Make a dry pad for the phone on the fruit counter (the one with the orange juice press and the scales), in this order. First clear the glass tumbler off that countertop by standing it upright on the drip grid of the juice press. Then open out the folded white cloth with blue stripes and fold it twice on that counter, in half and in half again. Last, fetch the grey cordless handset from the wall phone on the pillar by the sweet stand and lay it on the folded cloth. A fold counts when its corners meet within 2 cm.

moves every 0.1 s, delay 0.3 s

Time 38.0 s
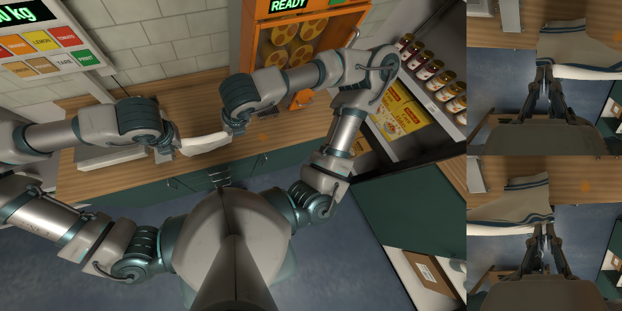C570 R504608311493597524596500527008e583563323 L459608299494597524596500527002e387560260 E484569

R501474490503500500500e498488490 L502473490503500501500
R500487496 L501486495
R500495499 L500495499
hold
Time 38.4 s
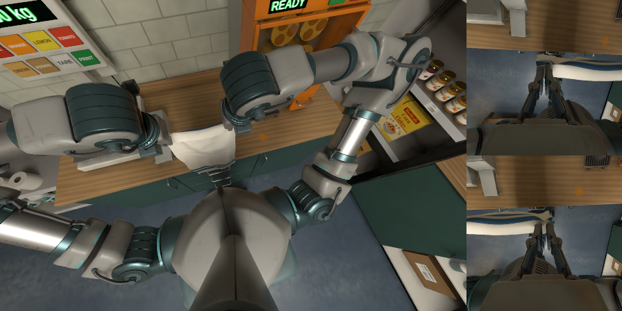C570 R504590305491594532596500527008e583553315 L459589292491595531596500527002e389552252 E484569

L501499500
hold
hold
hold
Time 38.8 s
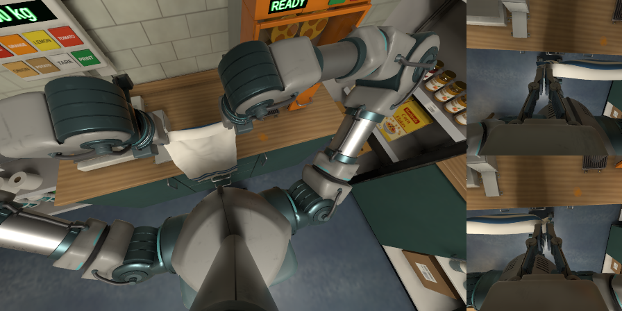C570 R504586304491594533596500527008e582551314 L459586291491594533596500527002e390551250 E484569

hold
L501499499
hold
hold
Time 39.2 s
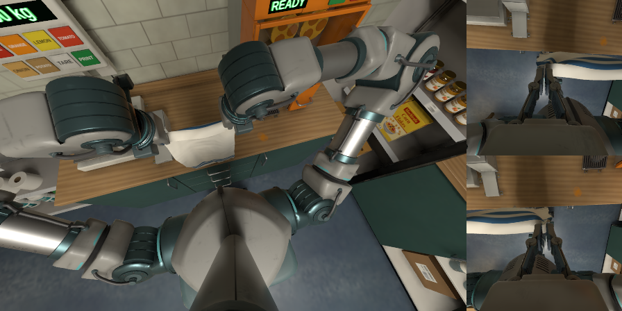C570 R504586304491594533596500527008e582551314 L460586291491594533596500527002e390551251 E484569

hold
hold
hold
hold
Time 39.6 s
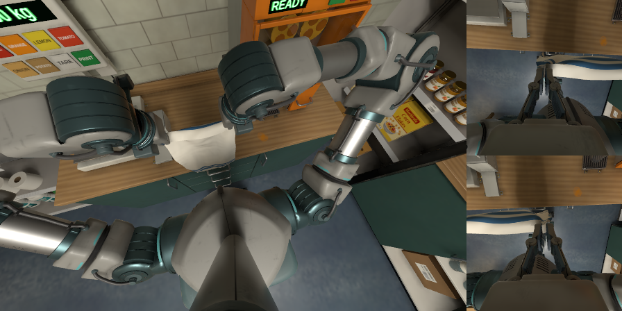C570 R504586304491594533596500527008e582551314 L460586291491594533596500527002e390551250 E484569

hold
hold
hold
hold
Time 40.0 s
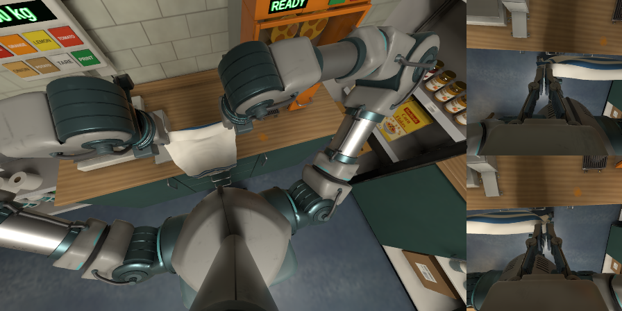C570 R504586304491594533596500527008e582551314 L460586291491594533596500527002e390551250 E484569

hold
hold
hold
hold
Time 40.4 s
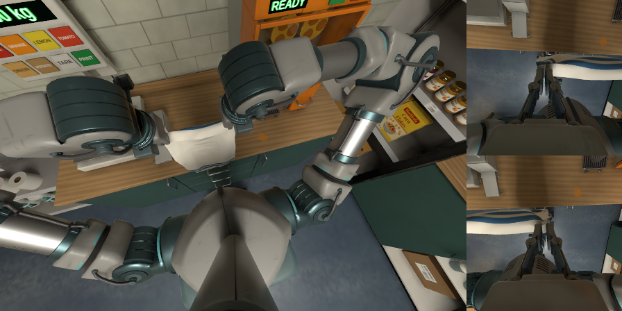C570 R504586304491594533596500527008e582551314 L460586291491594533596500527002e390551250 E484569

hold
hold
hold
hold
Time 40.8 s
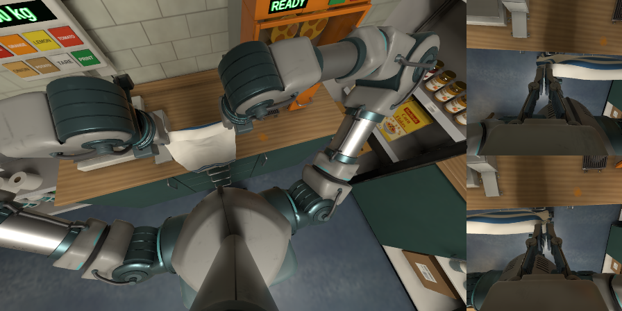C570 R504586304491594533596500527008e582551314 L460586291491594533596500527002e390551250 E484569

R501511499 L501511499
R500524500 L500524499
R500537502501500501500 L500537502
R499546505e500515513 L499545505e493513510
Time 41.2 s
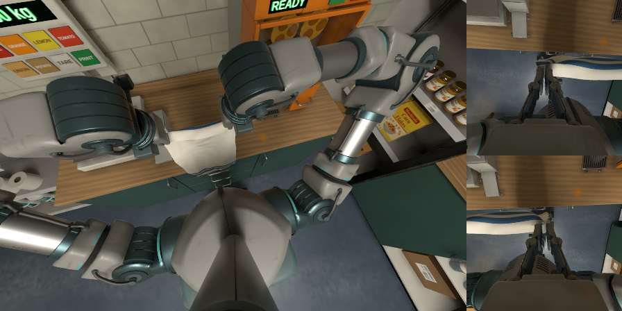C570 R504586304491594533596500527008e582551314 L460586291491594533596500527002e390551250 E484569

R497547512501500500500e498517515 L497547511502500500500e493514512
R495544520502500501500e497520517 L495544519503500500500e494518516
R492538529503500502500e497522517 L492538529504501500500e494521517
R490532538505500502500e498523516 L490532537505501501500e495520518
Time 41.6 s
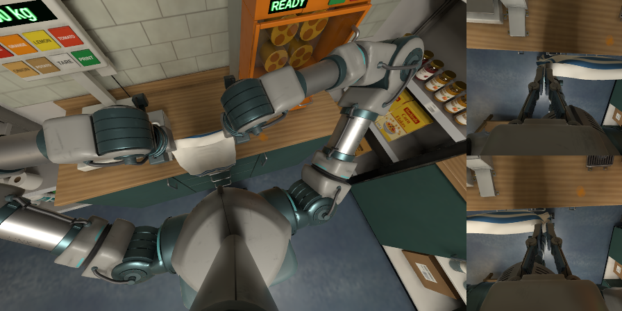C570 R504602305491594534596500527008e582556318 L459602293490594533596500528002e388555254 E484569

R489528542506500502500e497522515 L489528541506500501500e496521517
R489526542506500502500e497522513 L489526542506500502500e497520517
R489525542506500502500e497522512 L488526542506500502500e498520516
R489525543506500502500e496522512 L488525542507500502500e499520516
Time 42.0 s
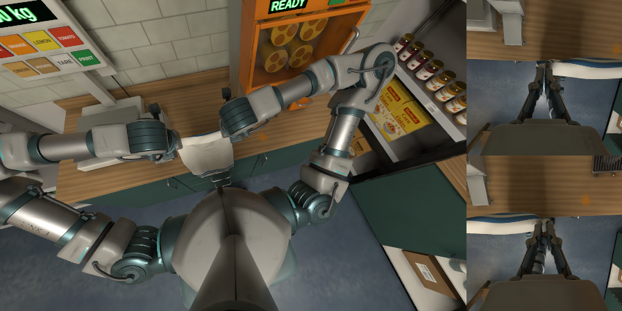C570 R500620318489592538596500527008e581565325 L456620305490592537596500527002e385563262 E484569

R488526543506500502500e495522511 L488526542507500501500e499520516
R489526543506500502500e494521510 L488526542506500501500
R489526544506500502500 L488526543506500502500
R489526544506500502500 L488525543506500502500
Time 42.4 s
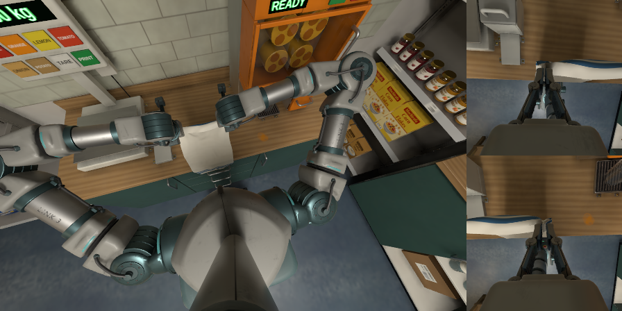C570 R495632336488589544596500527008e579575330 L450632324487589544596500528002e385571269 E484569

R489526543506500502500 L488526542506500501500
R489526543505500502500 L488527542506500501500
R489526542504500501500 L487527542505500501500
R489527542504500501500 L487527542504500501500e510519517
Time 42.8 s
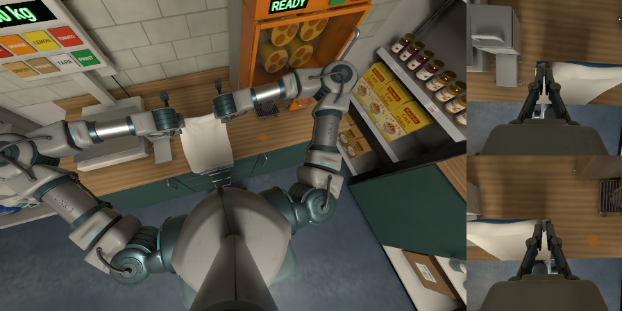C570 R490645355486585551596500527008e576584335 L445644342485585550596500528003e386580276 E484569

R489527543 L488527542
R489527542502500501500 L488527541
R490528542 L488527541
R490528542 L487528541
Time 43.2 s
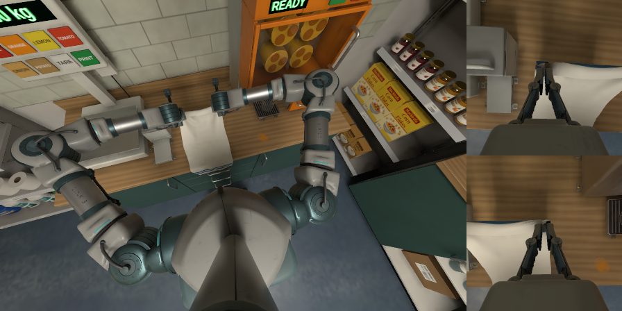C570 R484658373485582555596500527008e571593338 L440657361484582555596500528003e389589283 E484569

R489527542 L487528541
R489527541 L488528541
R490527541 L488527541
R491527541 L488527540
